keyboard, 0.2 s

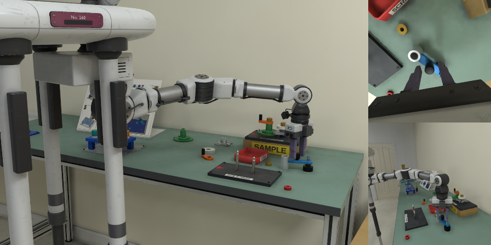R 422 439 1460, 0 100 0, 79 0 61, 41. Base. Camera 500, 0 21 98, 100 -1 0

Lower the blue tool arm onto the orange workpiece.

> q1 x40
